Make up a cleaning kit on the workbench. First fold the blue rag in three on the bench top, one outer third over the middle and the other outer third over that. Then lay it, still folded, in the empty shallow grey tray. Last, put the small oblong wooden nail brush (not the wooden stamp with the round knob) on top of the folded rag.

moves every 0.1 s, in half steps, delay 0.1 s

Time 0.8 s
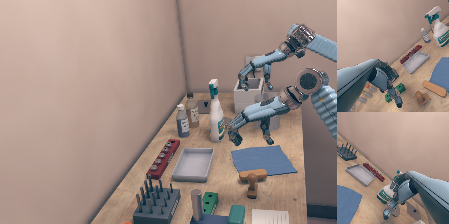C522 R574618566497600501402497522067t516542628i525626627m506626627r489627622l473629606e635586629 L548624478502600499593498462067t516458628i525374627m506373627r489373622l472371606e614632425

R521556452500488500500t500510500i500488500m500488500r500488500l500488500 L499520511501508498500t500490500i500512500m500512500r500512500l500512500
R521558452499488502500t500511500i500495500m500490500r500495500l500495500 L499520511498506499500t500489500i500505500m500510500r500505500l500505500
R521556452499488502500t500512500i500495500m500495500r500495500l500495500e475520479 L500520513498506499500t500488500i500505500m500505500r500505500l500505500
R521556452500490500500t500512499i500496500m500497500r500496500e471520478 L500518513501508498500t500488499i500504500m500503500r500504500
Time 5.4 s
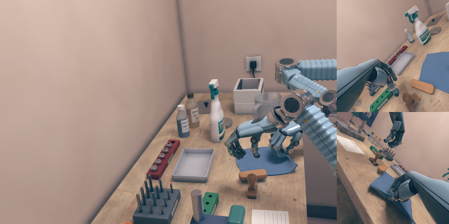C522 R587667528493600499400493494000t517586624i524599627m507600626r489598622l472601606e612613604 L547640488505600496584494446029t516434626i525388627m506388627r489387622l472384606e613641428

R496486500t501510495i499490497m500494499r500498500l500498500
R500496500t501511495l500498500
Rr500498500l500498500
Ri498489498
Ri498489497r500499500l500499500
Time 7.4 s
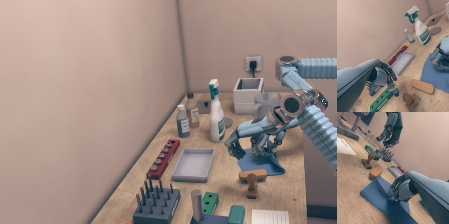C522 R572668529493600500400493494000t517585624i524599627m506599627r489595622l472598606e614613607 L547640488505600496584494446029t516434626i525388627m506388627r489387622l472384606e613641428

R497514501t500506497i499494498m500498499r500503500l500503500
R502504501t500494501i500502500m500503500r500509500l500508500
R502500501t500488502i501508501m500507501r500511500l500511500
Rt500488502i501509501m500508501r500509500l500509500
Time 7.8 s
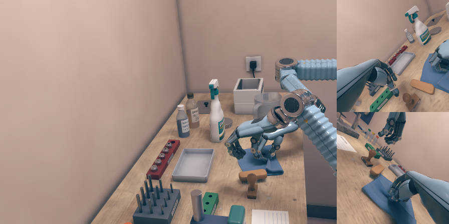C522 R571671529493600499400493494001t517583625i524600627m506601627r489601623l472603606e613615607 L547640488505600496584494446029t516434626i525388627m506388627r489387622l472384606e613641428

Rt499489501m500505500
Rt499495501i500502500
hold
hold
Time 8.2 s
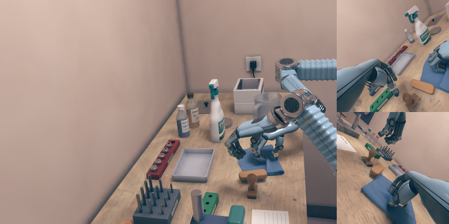C522 R571671529493600499400493494020t516571627i525608628m506607627r489607622l472610606e613615607 L547640488505600496584493446029t516434626i525388627m506388627r489387622l472384606e613641428

hold
R500482500 L501504507
R500462500 L501508514
R498452504 L505512521
R492452511501498498500t500500501i500504500m500504500r500505500l501505500 L505520528500502500500
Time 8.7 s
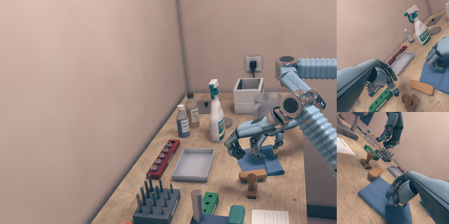C522 R571664529493600499400493494021t516570627i525608628m506607627r489607622l472610606e614611607 L547642490505600496584493446029t516434626i525388627m506388627r489387622l472384606e613642428

R474470527501496494500t500496500i500505500m500505500e516472529 L507532542
R457488542500494491500t500493501r500504500l500504500e522480539 L507544554
R443504555500494491500t500494500 L509552564
R437514561500492491500t500500499r500501500 L507556570500502500500
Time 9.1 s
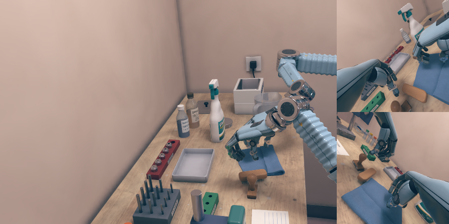C522 R562661537499600500401499490032t516563629i525612628m506612627r489612622l472615607e618607615 L548651502505600496583493445029t516434626i525388627m506388627r489387622l472384606e611647432

R437514561500492491500t500501498 L508556568
R443512558500492491500t501503498 L508552561
R457510542501494494500 L506538547502502501500
R470508529499498497500e505498507 L506524531
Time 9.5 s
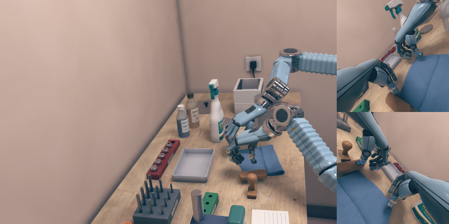C522 R550664549506600501402507484030t516565627i525612628m506612627r489613622l472615607e622608622 L550662515505600496583493444029t516434626i525388627m506388627r489387622l472384606e608653438

R485504515500500500500 L504512514
hold
hold
R503500499500500500500
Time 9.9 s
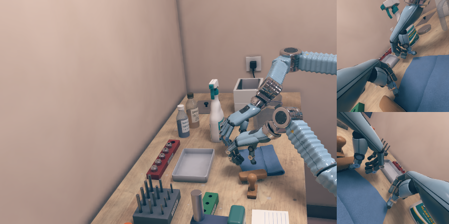C522 R548664551507600501402507484030t516566627i525612628m506612627r489613622l472615607e622608622 L550664517505600496582493444029t516434626i525388627m506388627r489387622l472384606e608654439

hold
R500502500 L500502500
R501514503500502500500 L495516502500502500500
R500528504 L491530504
R500534504500502500500 L491532504500502500500
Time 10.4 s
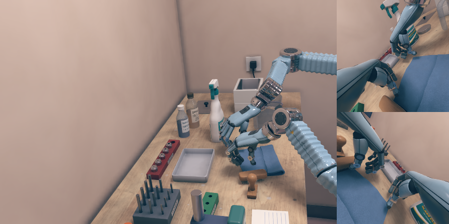C522 R549666551507600501401507484030t516566627i525612628m506612627r489613622l472615607e622610622 L549667517505600496582493443029t516434626i525388627m506388627r489387622l472384606e609656439

R500530504500502500500 L494528503500502500500
R500526500 L499526502
R501524498 L502524501
L500514500
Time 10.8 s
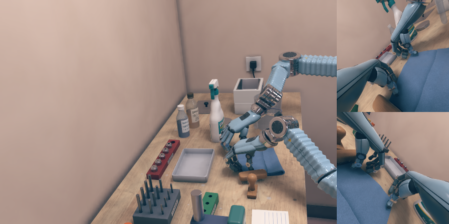C522 R548673552507600501401507485030t516566627i525612627m506612627r489613622l472615607e622614622 L548673518506600496581493442029t516434626i525389627m506388627r489387622l472384606e611658439

R502508501 Li500499501
Li500498502
hold
Rt500503501i500495500m500495500r500495500l500495500 Lt500497501i500504501m500505500r500505500l500505500
Rt500505500 Lt500495500
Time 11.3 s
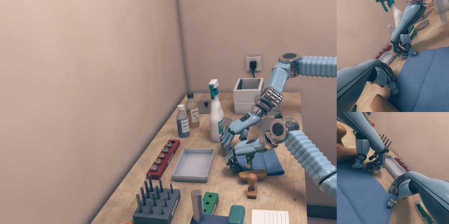C522 R548673552506600501401506485030t516566627i525612627m506612627r489613622l472615607e622614622 L548673518505600497581494442029t516434626i525389627m506388627r489387622l472385606e611658439

Rm500495500r500495500l500496500 Li500504501m500505500r500505500l500505500
R502506501t500505501i500500501m500501500r500495500l500496500 Lt500495501i500501501m500499500r500505500l500504500
Rt500509499i499497500m500499500l500496500 Lt501489498i499505499m500501499l500504500
Rt501512495i499494499m500497499 Lt501485495i499509499m500504499
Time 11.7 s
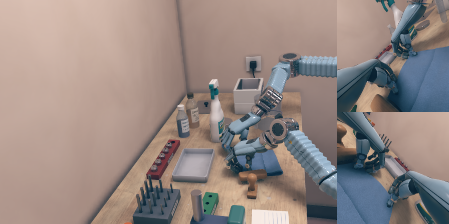C522 R548673552507600501401507485020t516572628i525608627m506608627r489606622l472609607e622614622 L548673518505600497582494442018t516427628i525393627m506392627r489394623l472391606e611659439

Rt501518492i499487497m500490498r500494500l500494500 Lt501483492i499514498m500510499r500506500l500506500
Rt501515493i499488497 Lt501488494
R500502500 L503502499
R504492500i499492499m500496500 L507494499t501491496i499509499m500504499r500502500l500502500
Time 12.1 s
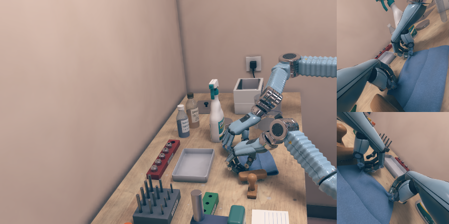C522 R548674552507600501401507485000t517584623i524601626m506601626r489600623l472602607e622614622 L548673518505600496582494442000t517415623i525400625m506399626r489400623l472397606e611658439

R508480502r500499500 L509482500
R511470501t501509496i499491498m500496499l501499500 L510470499t501490496m500504499r500502500l500502500
R512466499t501510496r500499500 L512466499
R509470500 L509472500i498509498
